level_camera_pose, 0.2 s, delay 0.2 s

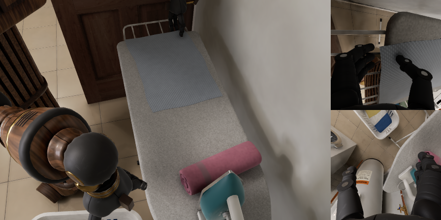R -104 606 183, 0 100 0, 53 0 85, 126, tips 0 -75 145, 23 74 147, 0 74 147, -23 74 147. L 66 832 1054, 8 96 -28, 27 -29 -92, 46, tips 0 31 145, 23 -32 147, 0 -32 147, -23 -32 147. Camera 1719, 0 81 59, 100 0 0
R474651296500600500553500585126t500500500i500500500m500500500r500500500 L516708513508596472527471408046t500500500i500500500m500500500r500500500

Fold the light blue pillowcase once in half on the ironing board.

L517708512507597476528475407030t500489498i500507499m500508499r500507499
